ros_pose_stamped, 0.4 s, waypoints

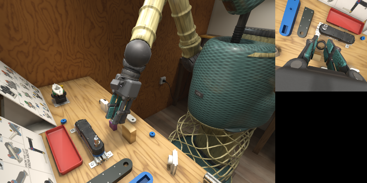R 708 102 149, 37 12 -92, 33 -94 1, 29. Base. Camera 814 501 485, -37 -79 -49, -92 40 4
pose: {position: {x: 0.7084, y: 0.1024, z: 0.1494}, orientation: {x: -0.966, y: -0.166, z: -0.197, w: 0.027}}
gripper: {position: 0.0288}
base: {forward: 0.0000, left: 0.0000, turn_left: 0.000}

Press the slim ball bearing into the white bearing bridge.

pose: {position: {x: 0.7750, y: -0.0218, z: 0.1879}, orientation: {x: -0.957, y: -0.190, z: -0.217, w: 0.002}}
gripper: {position: 0.0000}
